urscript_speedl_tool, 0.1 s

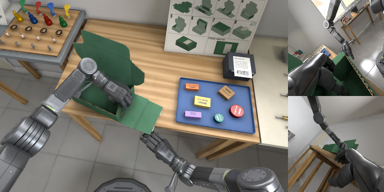R -1 792 175, -68 46 57, -35 -89 30, 60, tips 14 9 125, 21 84 125, 4 85 125, -12 85 121, -28 87 110. L -95 694 309, 29 94 -17, -82 33 47, 41, tips 16 11 123, 19 -41 117, 4 -49 121, -11 -46 115, -22 -47 103. Base. Camera 1528, -1 89 46, 100 1 0

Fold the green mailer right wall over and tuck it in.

speedl(in_tool([0.003, 0.072, -0.026, 0.00, 0.00, 0.00]), a=5) # right
rq_move(95) # right
set_thumb([0.000, 0.000, 0.000]) # right
set_index([0.000, 0.000, 0.000]) # right
set_middle([0.000, 0.000, 0.000]) # right
set_ring([0.000, 0.000, 0.000]) # right
set_little([0.000, 0.000, 0.000]) # right
speedl(in_tool([0.000, 0.000, 0.000, 0.00, 0.00, 0.00]), a=5) # left
rq_move(134) # left
set_thumb([0.000, 0.000, 0.000]) # left
set_index([0.011, -0.032, 0.014]) # left
set_middle([0.000, 0.000, 0.000]) # left
set_ring([0.000, 0.000, 0.000]) # left
set_little([0.000, 0.000, 0.000]) # left
set_base([0.000, 0.000, 0.00])
